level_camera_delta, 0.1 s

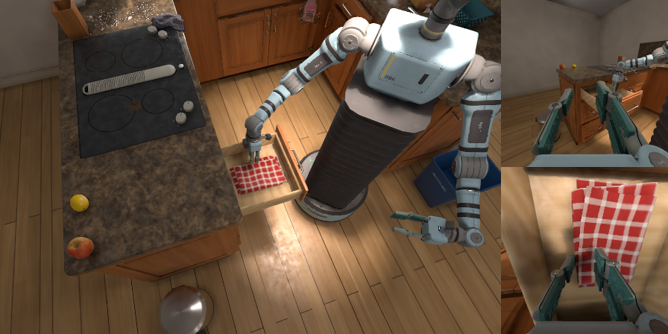R 10 1173 630, -2 99 -14, 31 -12 -94, 34. L 508 929 243, -97 0 22, 22 0 97, 39. Camera 1970, 0 90 44, 100 0 0

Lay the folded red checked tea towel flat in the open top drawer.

R479503493498500503501 L500500500500500500500
